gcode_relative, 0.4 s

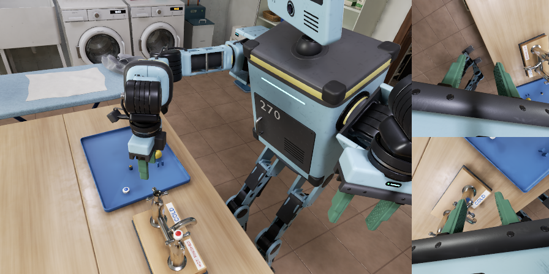R 563 -37 1056, 1 0 -100, -68 -74 -1, 49. L 389 372 1213, 0 1 -100, 71 -71 0, 50. Base. Camera 755 427 1563, -49 -61 -63, -82 57 9

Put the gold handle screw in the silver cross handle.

T1 G91 G1 X-6.4 Y-86.0 Z-30.9 A0.0 B0.2 C13.9 S28.3
